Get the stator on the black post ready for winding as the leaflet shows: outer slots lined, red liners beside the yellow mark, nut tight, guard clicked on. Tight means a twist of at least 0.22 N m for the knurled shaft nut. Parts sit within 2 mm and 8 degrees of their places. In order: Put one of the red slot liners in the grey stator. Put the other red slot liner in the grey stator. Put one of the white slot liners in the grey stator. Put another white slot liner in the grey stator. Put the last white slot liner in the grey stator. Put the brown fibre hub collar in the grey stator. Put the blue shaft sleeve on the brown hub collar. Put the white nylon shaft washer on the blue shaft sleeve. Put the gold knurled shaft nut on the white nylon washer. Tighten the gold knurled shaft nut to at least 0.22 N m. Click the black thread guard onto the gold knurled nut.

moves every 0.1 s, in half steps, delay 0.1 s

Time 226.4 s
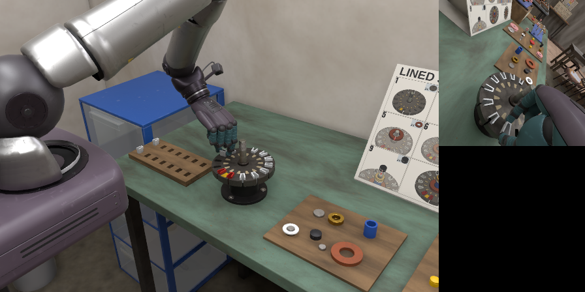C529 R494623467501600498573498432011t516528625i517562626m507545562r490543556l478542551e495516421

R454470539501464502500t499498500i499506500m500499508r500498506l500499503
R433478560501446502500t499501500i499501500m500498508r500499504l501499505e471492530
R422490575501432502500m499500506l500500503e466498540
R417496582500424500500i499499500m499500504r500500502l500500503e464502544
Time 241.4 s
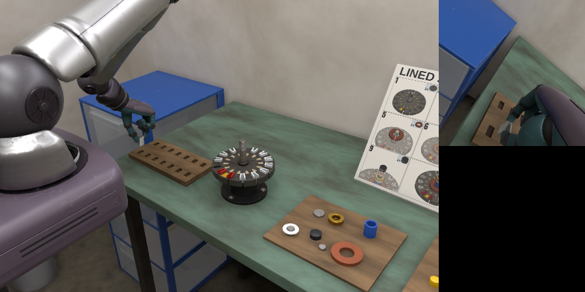C529 R435630505499600499570501571004t515533624i516561625m506543572r490540564l479539558e472519444

R601442408492532509500m500500497r500500497e565436410
R605454402491536511500m500500497r500500497l500500498e564442406
R607466400491538511500e559448402
R608472399491538511500m500500497r500501497l500500498e554454401
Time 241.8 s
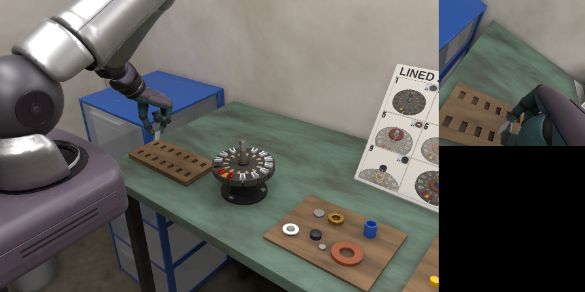C529 R452619489494600496582508557004t515534624i515561625m507543568r490540560l479540555e482508430

R610480401492538512500e549458397
R611486399492538512500i502486495m500500497r500501497l500501498e546466397
R611492399493540514500e542472395
R611498399495538512500m500501498r499501498l500501499e538478397
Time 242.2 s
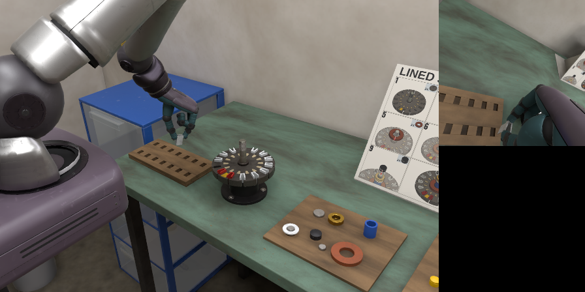C529 R469616474486599494591515538004t515534624i515561625m507544565r490541557l479540552e490501414

R605504405496536511500e532484402
R598512411496532511500t502514496i502487496m500501498r499501499l500501499
R578516431497526508500
R555518450497518505500
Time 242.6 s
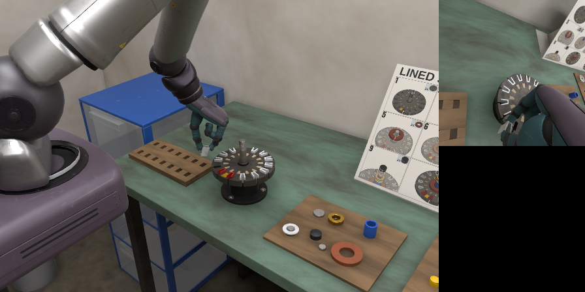C529 R486617459478597495596522519005t515534624i515561625m507545563r490542556l478541551e496498398

R531514471
R514508483
R505502490500502500500
R500500494
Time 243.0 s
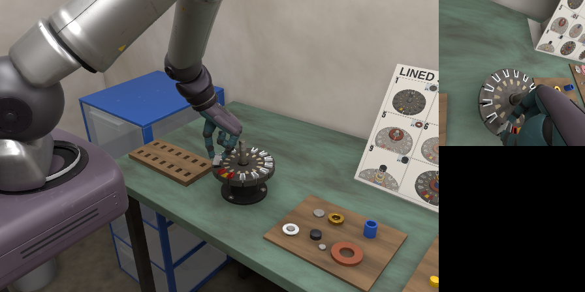C529 R491619454476597495596524513004t515534624i515561625m507545562r490542556l478542551e498498392

hold
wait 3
R497500500
hold
hold
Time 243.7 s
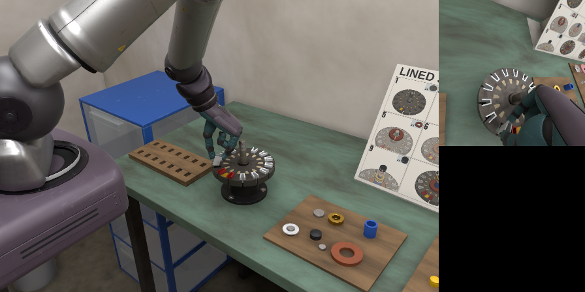C529 R491619454476597495596524513004t515534624i515561625m507545562r490542556l478542551e498498392

hold
R496500498
R493502501
R494506500
R500508500
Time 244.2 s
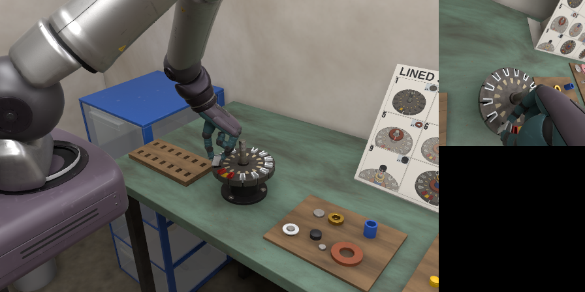C529 R490619454476597495596524513004t515534624i515561625m507545562r490542556l478542551e498498393

R506508500
R508506501
R507502499502500496500
R503502497502500490500
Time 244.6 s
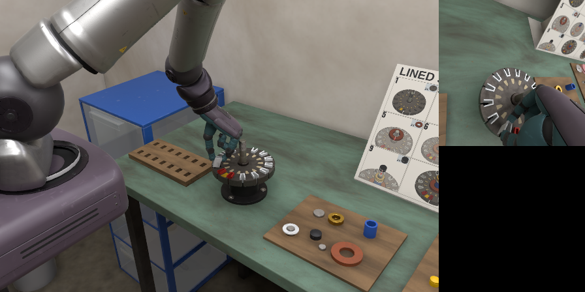C529 R491621454476597495596524513004t515534624i515561625m507545562r490542556l478542551e499500393

R495502497503500479500
R489502496505500472500
R485504497507500468500
R485508497505500469500
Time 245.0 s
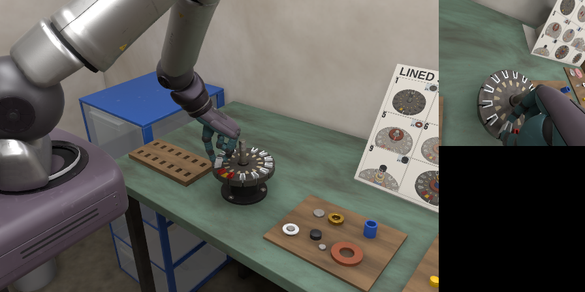C529 R491621454487599497598513513004t515534624i515561625m507545562r490542556l478542551e497499397

R486510496505500475500
R490508498503500482500
R493506498
hold
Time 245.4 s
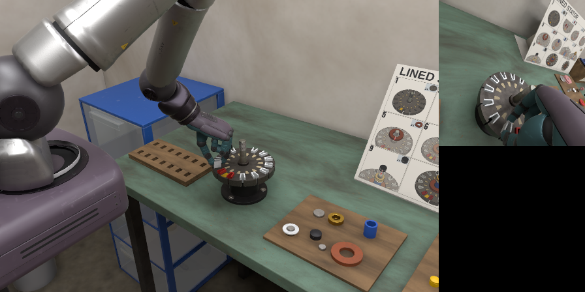C529 R490623454500600499599500513004t515534624i515562625m507545562r490542556l478542551e496501405

hold
hold
R497500497t501509497i502489496r500501500
Rt500503499i500496499
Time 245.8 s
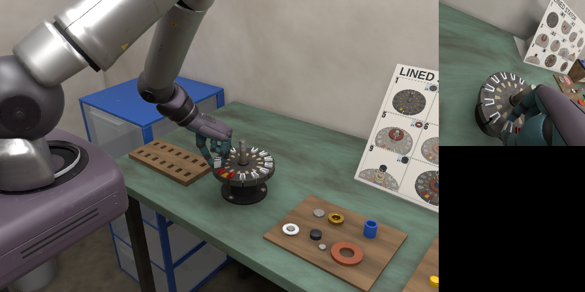C529 R490623454502600499599498513004t515534624i515562625m507545562r490542556l478542551e496502406

R497500497500498500500t500499500i500501500r500499500
R499496496t500497500i500503500r500499500
R503482492t500495500i500505500e502488480
R511466480500498500500t500492500i500506500m500499505r500500503l501498502
